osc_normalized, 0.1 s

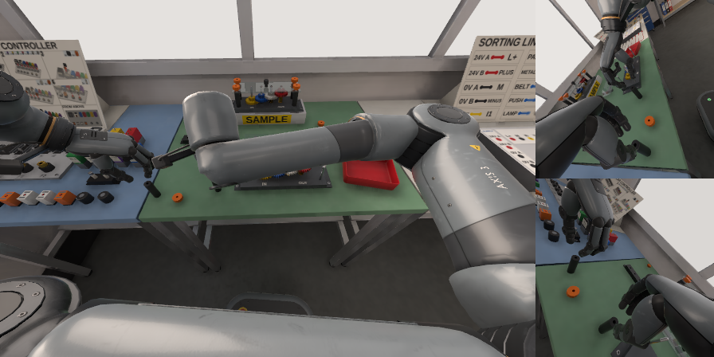R 427 173 898, 0 0 -100, 83 56 0, 25, tips 17 26 123, 25 68 124, 6 68 125, -13 41 66. L 394 349 903, 1 0 -100, -54 84 -1, 25, tips 17 -26 124, 25 -67 125, 6 -68 125, -13 -40 66. Base. Camera 126 5 1246, 62 4 -78, 6 -100 0

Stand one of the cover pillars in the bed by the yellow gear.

[0.000, 0.001, -0.023, 0.000, 0.000, 0.000, 0.48, 0.000, 0.000, 0.000, 0.000, 0.000, 0.000, 0.000, 0.000, 0.000, 0.000, 0.000, 0.000, 0.000, 0.000, 0.000, 0.000, 0.000, 0.000, 0.49, 0.000, 0.000, 0.000, 0.000, 0.000, 0.000, 0.000, 0.000, 0.000, 0.000, 0.000, 0.000, 0.000, 0.000, 0.000]
